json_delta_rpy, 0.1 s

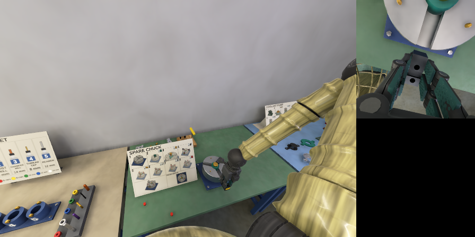R 362 -451 111, 0 1 -100, -15 -99 -1, 26. Base. Camera 132 -37 833, 76 -33 -57, -40 -92 0

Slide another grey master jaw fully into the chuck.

{"arm": {"position": {"x": 0.7, "y": -0.6, "z": 1.2}, "grip": 0.00}}
